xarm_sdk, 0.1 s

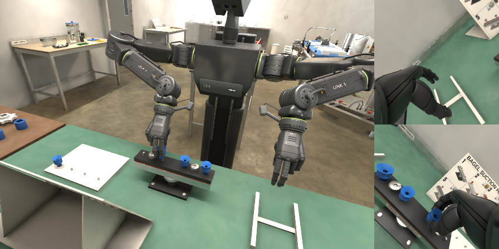R 535 -87 135, 0 0 -100, 99 10 0, 21, tips 13 23 104, 20 56 105, 5 57 105, -9 36 47, -18 35 42. L 533 253 169, 0 0 -100, -100 -4 0, 66, tips 12 0 105, 20 -78 106, 5 -79 105, -8 -34 55, -18 -33 50. Base. Camera 1001 158 537, -82 -29 -50, -36 93 5
right.set_servo_cartesian([535.1, -87.3, 134.7, 179.8, 0.2, 95.9])
right.set_gripper_position(220)
right.move_thumb(12.9, 22.8, 103.6)
right.move_index(19.9, 55.6, 104.9)
right.move_middle(4.9, 56.9, 105.0)
right.move_ring(-8.9, 35.5, 47.3)
right.move_little(-18.1, 35.3, 42.4)
left.set_servo_cartesian([533.1, 253.0, 168.5, -179.8, 0.0, -87.8])
left.set_gripper_position(698)
left.move_thumb(12.4, 0.2, 104.6)
left.move_index(19.8, -78.3, 105.5)
left.move_middle(5.2, -78.9, 105.4)
left.move_ring(-8.1, -34.1, 55.2)
left.move_little(-17.9, -32.8, 50.0)
base.move(0.0, 0.0, 0.0)

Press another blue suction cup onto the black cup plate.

right.set_servo_cartesian([535.5, -87.5, 129.1, 179.8, 0.1, 95.9])
right.set_gripper_position(27)
right.move_thumb(14.1, 43.6, 95.9)
right.move_index(18.5, 44.9, 101.2)
right.move_middle(5.2, 45.0, 100.0)
right.move_ring(-9.1, 35.7, 47.2)
right.move_little(-17.7, 35.3, 42.2)
left.set_servo_cartesian([533.2, 253.1, 168.4, -179.8, 0.1, -87.8])
left.set_gripper_position(696)
left.move_thumb(12.5, 0.1, 104.7)
left.move_index(19.9, -78.1, 105.5)
left.move_middle(5.1, -79.4, 105.3)
left.move_ring(-8.1, -34.2, 55.2)
left.move_little(-17.5, -33.4, 49.2)
